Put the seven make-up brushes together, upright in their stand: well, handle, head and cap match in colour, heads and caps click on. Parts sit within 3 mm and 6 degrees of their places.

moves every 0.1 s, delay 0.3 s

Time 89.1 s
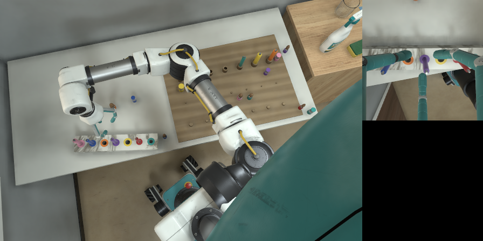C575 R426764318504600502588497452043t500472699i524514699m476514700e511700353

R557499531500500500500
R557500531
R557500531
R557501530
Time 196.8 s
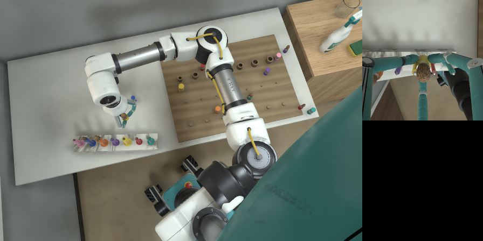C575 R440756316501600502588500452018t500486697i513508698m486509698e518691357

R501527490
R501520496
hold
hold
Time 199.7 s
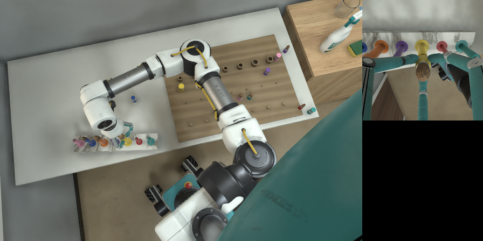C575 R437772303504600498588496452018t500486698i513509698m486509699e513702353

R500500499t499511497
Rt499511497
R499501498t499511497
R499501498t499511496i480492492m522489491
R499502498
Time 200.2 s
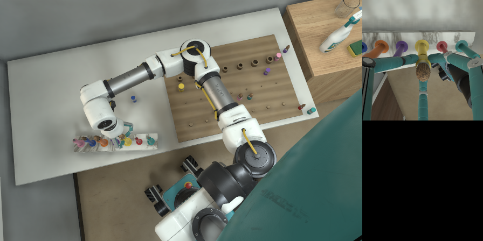C575 R437773303504600498588496452019t500486699i513509698m486509698e513702353

Rt499510497i481492493m521490492
R500502498
R500502498t499512496i479491492m523489490
R500503498
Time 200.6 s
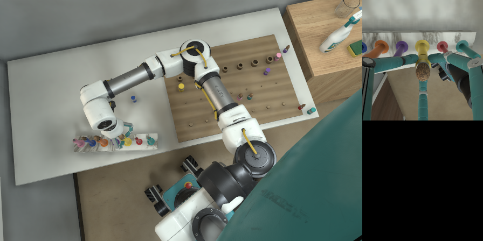C575 R437773303504600498588496452019t500486698i513509698m486509699e512702353

R500504499t499511496i480492492m522489491
R500505499
R500505499t499511497i479491492m523488491
R500505499t499513496i477491491m526487489
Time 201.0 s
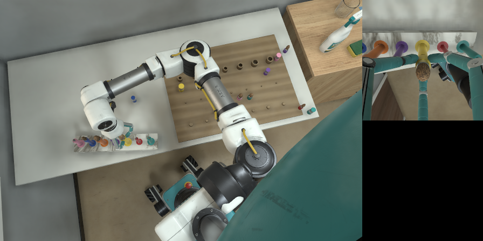C575 R437774303503600498588496452018t500486698i513509698m486509698e512703353

R500505499t499514496i476490491m527486488
R500506499t499514496m525487489
R500507499t499513496
R500507499t499513496i477491491
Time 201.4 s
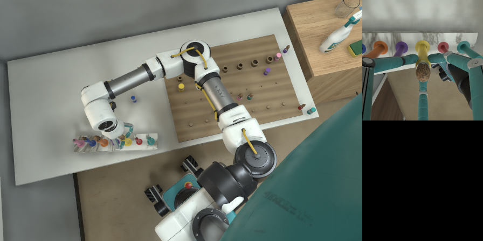C575 R437775303503600498588496452018t500486698i513509698m486509698e513703353

R500507499t499512496m524488490
R500506499
hold
R500506499t499512496i477490491m525487489
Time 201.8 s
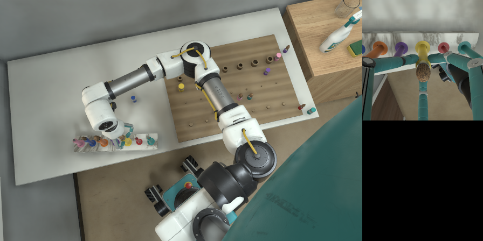C575 R437776303503600498588496452018t500486698i513509698m486509698e513704353

Rt499513496i476489491m526486489
Rt499513496i475489490m527486488
Rt499514496i474489490m528485488
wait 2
R500503498
R500501498t499513496i475489490m527486488
R500498498
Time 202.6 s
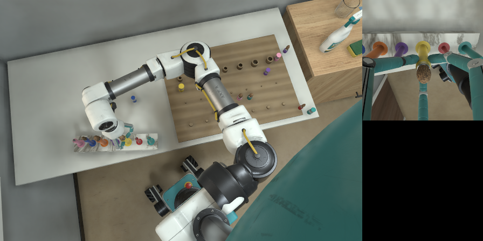C575 R437776303503600498588496452018t500487698i513509698m486510698e513704353

R501496499
R501494499t499513496i476490491
R501493499
R500492498
R500492498t499512496i477490491m526487489
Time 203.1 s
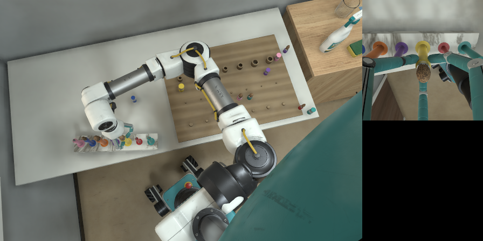C575 R437776303504600498588496452018t500486698i513509698m486509698e512703353

hold
R500496499
hold
hold
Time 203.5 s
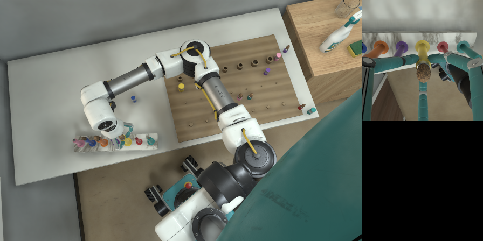C575 R437773303503600498588496452018t500486698i513509698m486509699e512702353

hold
R500500498
R500502498
R500504498
R500505498
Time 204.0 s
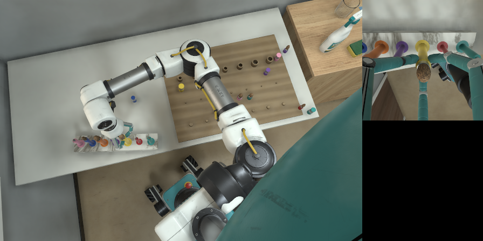C575 R437773303503600498588496452018t500486698i513509698m486509698e512702353

R500505498
R500505498t499512496
Rt499512496
R500502499t499512496
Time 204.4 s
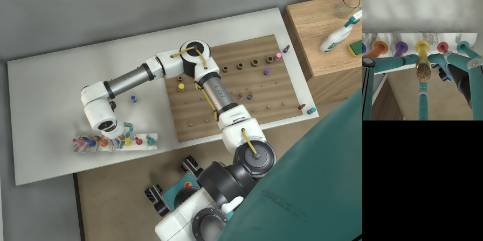C575 R437775303503600498588496452018t500486698i513509698m486509698e513703353

Rt499512496
Rt499512496
Rt499512496
Rt499512496
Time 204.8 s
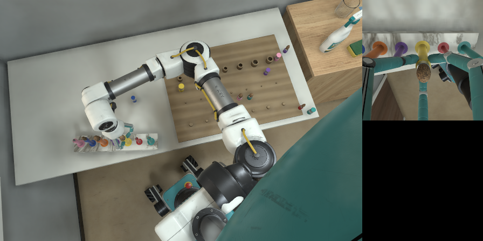C575 R437776303503600498588496452018t500486698i513509698m486509698e513703353

Rt499512496
Rt499509497i483493494m520490492
Rt500503499i494498498m507497498
Rt500499500i501500500m499500500
Rt500499500i501501500m499501500
Rt500498500i501501500m499501500
Rt500498500i502501500m499501500
Rt500493500i505503500m495502500
Rt500491501i507503500m493503500
Ri506502501m495502500
Rt500496501
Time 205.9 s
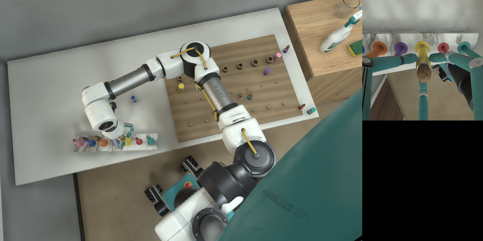C575 R437776303504600498588496452027t500482698i517511699m482512699e513704353

hold
R500497498
R500494498t500499500
R500490498
R500488498
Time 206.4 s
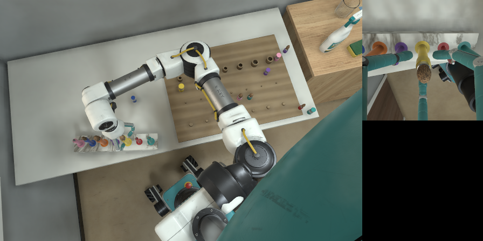C575 R437776303504600498588496452040t500474699i523513700m477514699e513703353

R500485499
R500483499
R500481499
R500481499
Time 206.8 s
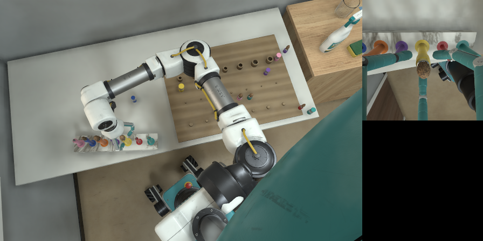C575 R437773303503600498588496452040t500473699i523513700m477514699e512702353

R500480499
R500480499
R500480498
R500481498
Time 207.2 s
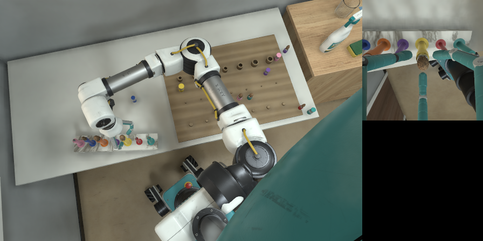C575 R437766303503600498588496452040t500473699i523513700m477514699e512699354

R500487498
hold
hold
hold
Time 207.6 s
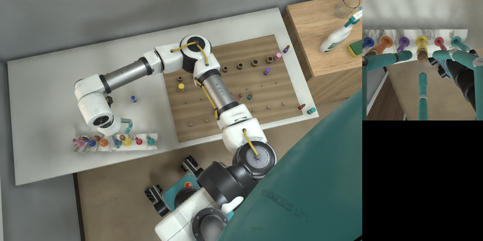C575 R437760303503600498588496452040t500473699i523513700m477514699e512695354

R502493500
R505487503
R514484511
R523487520500498500500
R534493530501497500500
